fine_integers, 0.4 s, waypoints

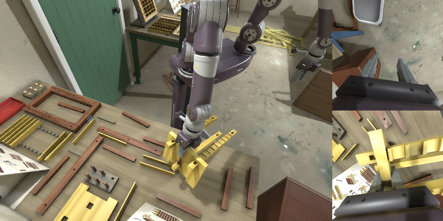R 349 -423 205, 4 -19 -98, -16 97 -20, 22. L 335 330 272, 0 0 -100, 1 100 0, 54. Base. Camera 595 -670 845, -56 36 -75, 52 85 2
34880,-42259,20513,-2568,30911,-3033,2235,33476,32967,27183,83,31390,52,5415,0,0,0

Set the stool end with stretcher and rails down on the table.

34855,-42198,20605,-2564,30920,-2877,0,33480,32927,27189,86,31392,51,5415,497,-513,157
